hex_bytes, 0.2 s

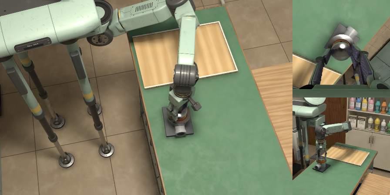R 113 1310 635, 0 100 0, -74 0 -67, 58. Camera 1423, -1 89 46, 100 1 0

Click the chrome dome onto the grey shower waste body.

80080182C800800800993
